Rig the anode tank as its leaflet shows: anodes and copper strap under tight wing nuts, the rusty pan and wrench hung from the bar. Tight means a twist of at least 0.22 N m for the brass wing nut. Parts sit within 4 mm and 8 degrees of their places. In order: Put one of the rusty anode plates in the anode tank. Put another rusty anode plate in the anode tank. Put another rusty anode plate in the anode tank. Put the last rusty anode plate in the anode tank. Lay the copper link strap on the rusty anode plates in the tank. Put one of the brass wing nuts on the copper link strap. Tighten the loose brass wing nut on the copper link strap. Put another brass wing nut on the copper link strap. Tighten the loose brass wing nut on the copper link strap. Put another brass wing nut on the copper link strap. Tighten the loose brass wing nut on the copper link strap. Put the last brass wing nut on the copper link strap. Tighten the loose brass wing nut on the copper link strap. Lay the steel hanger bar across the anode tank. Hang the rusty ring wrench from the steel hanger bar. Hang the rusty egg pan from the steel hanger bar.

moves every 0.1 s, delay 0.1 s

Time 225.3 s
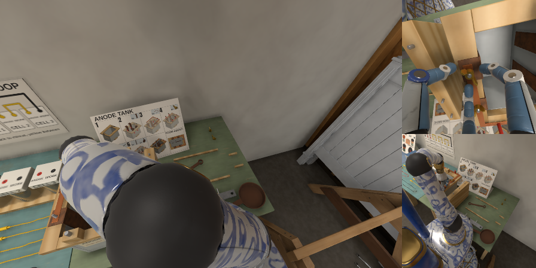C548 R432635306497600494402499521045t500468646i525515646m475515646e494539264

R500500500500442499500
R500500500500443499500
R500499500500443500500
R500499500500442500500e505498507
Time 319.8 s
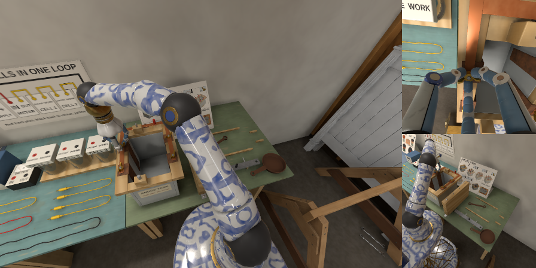C548 R414635356502600506599499483013t500486646i511506646m485507647e487564324

hold
Ri489500496m509499496
Rt500497500i492502496m506501496
R500499499500498499500t500490500i499506497m501504497
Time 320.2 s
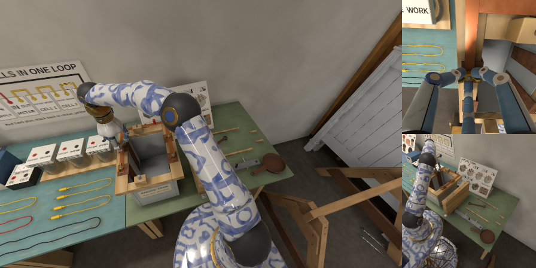C548 R414635356502600506598499483013t500486646i511506647m485507647e488564324

R500498499500496500500t500485500i506511497m495508497
R501498499500491500500i510512498m491509498
R502498499500482500500i511512499m490507500
R501499499500465500500i509509500m492502502
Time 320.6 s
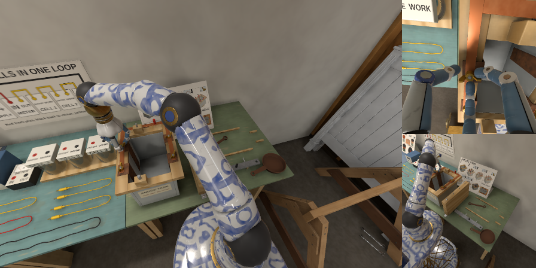C548 R414634356501600506599499489032t500472646i517513644m482514644e487564324

R500500500500450500500i506501502e504506509
R500500500500442500500i503496502m498498502
R500500500500441500500i501495502
R500500500500441500500e504509510
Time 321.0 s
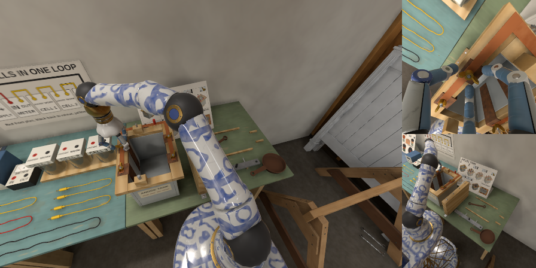C548 R416634357497600505579499561045t500470646i526518646m474515646e489567328

R500500501500441500500
R500500502500441500500
R500499500500440500500e503509509
R500499500500440500500
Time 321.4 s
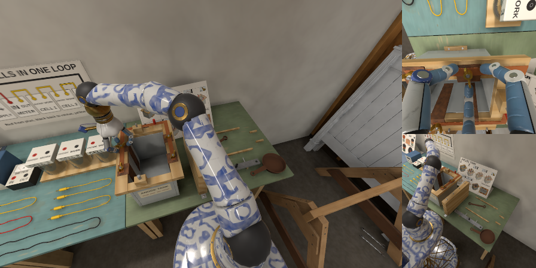C548 R416634358494600502515499599044t500470646i526516646m474515647e490569331

R501500500500441500500
R500500499500441500500e502509508
R500500500500441499500
R500500501500441499500
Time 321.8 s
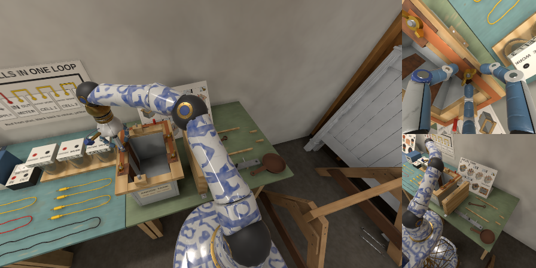C548 R414634360495600496426499567044t500470646i526515646m474515647e492574335

R500500500500441500500e501510507
R500500500500441500500
R500500500500441500500
R500500499500441500500e500509506
